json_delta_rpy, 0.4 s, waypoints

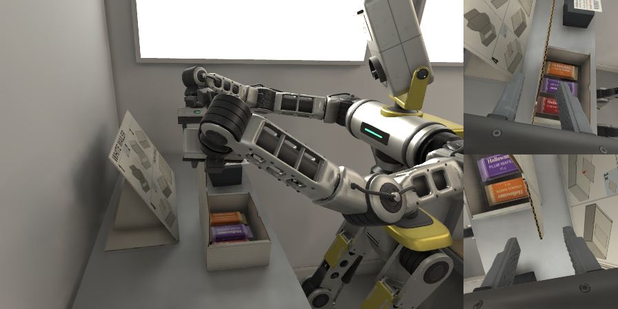R 579 -164 206, 1 31 -95, 100 -5 0, 54. L 591 111 283, 2 -75 -66, -100 5 -9, 40. Base. Camera 677 694 551, -21 -90 -39, -98 22 3

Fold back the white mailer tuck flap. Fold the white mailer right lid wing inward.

{"right": {"position": {"x": 0.2, "y": 10.2, "z": -34.0}}, "left": {"position": {"x": 0.2, "y": -26.7, "z": -24.0}}, "base": {"forward": 0.5, "left": 0.0, "turn_left": 0.0}}
